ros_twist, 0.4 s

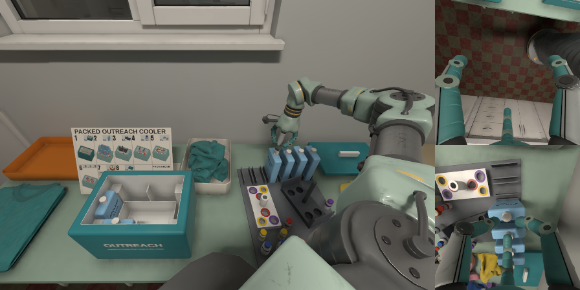R 394 -623 213, 4 7 -100, 38 -92 -5, 33, tips 0 -24 146, 21 12 147, -21 13 147. L 412 464 542, 0 0 -100, 0 -100 0, 142, tips 0 82 147, 71 -41 147, -71 -41 147. Base. Head -38 41. Camera 91 -53 730, 59 -46 -66, -62 -79 0

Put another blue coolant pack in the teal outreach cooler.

right_twist: {linear: {x: -0.001, y: 0.001, z: -0.005}, angular: {x: 0.00, y: 0.00, z: 0.00}}
right_gripper: {position: 0.033}
right_thumb: {thumb_x: 0.000, thumb_y: 0.000, thumb_z: 0.000}
right_index: {index_x: 0.000, index_y: 0.000, index_z: 0.000}
right_middle: {middle_x: 0.000, middle_y: 0.000, middle_z: 0.000}
left_twist: {linear: {x: 0.000, y: 0.000, z: 0.000}, angular: {x: 0.00, y: 0.00, z: 0.00}}
left_gripper: {position: 0.142}
left_thumb: {thumb_x: 0.000, thumb_y: 0.000, thumb_z: 0.000}
left_index: {index_x: 0.000, index_y: 0.000, index_z: 0.000}
left_middle: {middle_x: 0.000, middle_y: 0.000, middle_z: 0.000}
cmd_vel: {linear: {x: 0.000, y: 0.000}, angular: {z: 0.000}}
head: {pan: 0.00, tilt: 0.00}
